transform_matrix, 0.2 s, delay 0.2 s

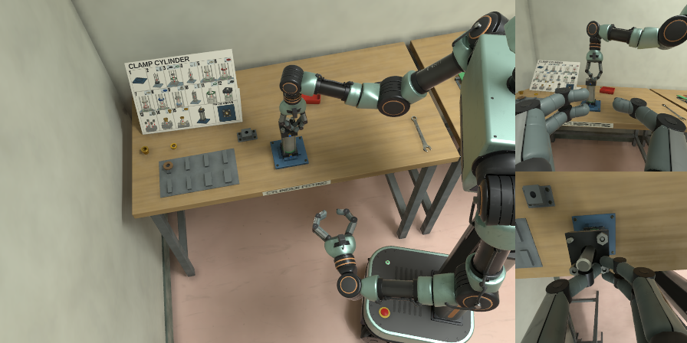R 594 -239 1039, 0 0 -100, -94 -34 0, 0, tips 0 -8 145, 12 7 146, -12 8 147. L 422 94 1080, 37 -92 11, -93 -37 0, 29, tips 0 24 129, 12 -23 131, -12 -23 131. Base. Camera 395 754 2317, 19 -52 -84, -97 -21 -9
right matrix: 0.342 -0.940 0.001 0.594 -0.940 -0.342 0.001 -0.239 -0.001 -0.002 -1.000 1.039; gripper: 0.000; thumb: 0.000 -0.008 0.145; index: 0.012 0.007 0.146; middle: -0.012 0.008 0.147
left matrix: -0.037 -0.929 0.368 0.422 0.099 -0.370 -0.924 0.094 0.994 0.002 0.106 1.080; gripper: 0.029; thumb: 0.000 0.024 0.129; index: 0.012 -0.023 0.131; middle: -0.012 -0.023 0.131
base: 0.000 0.000 0.000

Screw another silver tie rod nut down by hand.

right matrix: 0.270 -0.963 0.001 0.593 -0.963 -0.270 0.000 -0.240 0.000 -0.001 -1.000 1.040; gripper: 0.004; thumb: 0.000 -0.011 0.145; index: 0.012 0.010 0.146; middle: -0.012 0.012 0.147
left matrix: -0.039 -0.929 0.368 0.422 0.099 -0.370 -0.924 0.095 0.994 0.001 0.106 1.080; index: 0.012 -0.022 0.131; middle: -0.012 -0.023 0.130
